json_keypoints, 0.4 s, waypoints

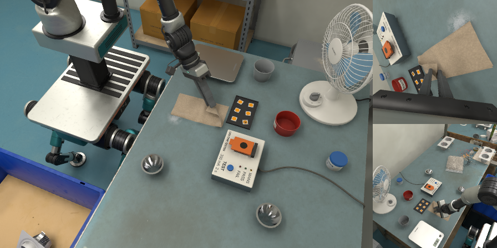R 41 588 28, 19 53 -83, -52 -66 -54, 17. Camera 702 757 890, -52 -21 -83, -37 93 -1
{"arm": {"points": [18.7, 525.0, 127.2, 50.7, 600.4, 37.6, 31.8, 576.2, 17.9]}}

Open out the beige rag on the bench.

{"arm": {"points": [16.7, 522.7, 124.8, 46.3, 595.2, 32.8, 31.6, 576.1, 17.5]}}
